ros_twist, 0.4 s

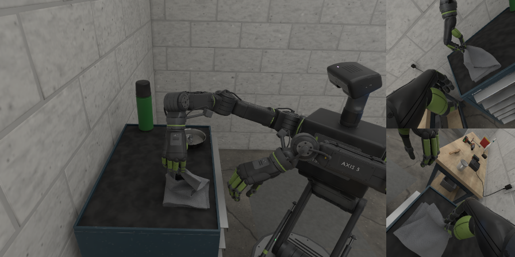R 592 -315 136, -12 -12 -99, 69 70 -17, 0, tips 16 36 125, 22 50 126, 2 47 126, -12 47 122, -27 49 109. L 537 -105 142, 12 -12 -99, -70 69 -17, 26, tips 15 -26 124, 21 -67 125, 4 -68 126, -13 -68 122, -28 -70 109. Camera 1040 188 673, -61 -62 -49, -72 70 2

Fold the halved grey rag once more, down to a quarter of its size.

right_twist: {linear: {x: -0.002, y: -0.003, z: 0.004}, angular: {x: 0.00, y: 0.00, z: 0.00}}
right_gripper: {position: 0.000}
right_thumb: {thumb_x: 0.000, thumb_y: 0.000, thumb_z: 0.000}
right_index: {index_x: 0.000, index_y: 0.000, index_z: 0.000}
right_middle: {middle_x: 0.000, middle_y: 0.000, middle_z: 0.000}
right_ring: {ring_x: 0.000, ring_y: 0.000, ring_z: 0.000}
right_little: {little_x: 0.000, little_y: 0.000, little_z: 0.000}
left_twist: {linear: {x: 0.000, y: 0.000, z: 0.000}, angular: {x: 0.00, y: 0.00, z: 0.00}}
left_gripper: {position: 0.027}
left_thumb: {thumb_x: 0.000, thumb_y: 0.000, thumb_z: 0.000}
left_index: {index_x: 0.000, index_y: 0.000, index_z: 0.000}
left_middle: {middle_x: 0.000, middle_y: 0.000, middle_z: 0.000}
left_ring: {ring_x: 0.000, ring_y: 0.000, ring_z: 0.000}
left_little: {little_x: 0.000, little_y: 0.000, little_z: 0.000}
